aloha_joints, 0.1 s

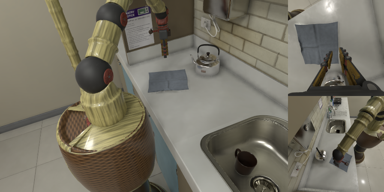R joints -48 54 -5 82 0 49 70, 516 532 1050, 0 -1 -100, 38 92 -1, 25. Torso joints 397. Camera 59 -608 1654, 17 77 -61, 94 -32 -15
[-0.832, 0.948, -0.093, 1.439, -0.007, 0.851, 1.227, 0.19, 0.397]

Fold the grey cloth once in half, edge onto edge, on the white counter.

[-0.828, 0.967, -0.081, 1.432, 0.006, 0.820, 1.215, 0.19, 0.397]
